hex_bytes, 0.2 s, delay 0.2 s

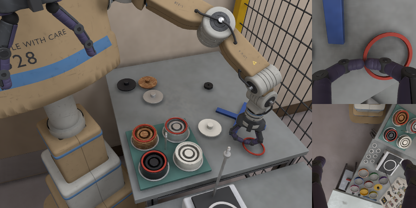R -179 230 342, 0 100 0, 78 0 63, 126, tips 0 -74 146, 0 74 147. L 318 726 553, 0 100 0, 91 0 -41, 0, tips 0 10 130, 0 -7 130. Base. Camera 740, -1 69 72, 100 1 0

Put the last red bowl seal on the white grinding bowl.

8008008008008008000008008008008008008007FE8057E5800800800FFF800800800800800800800800800
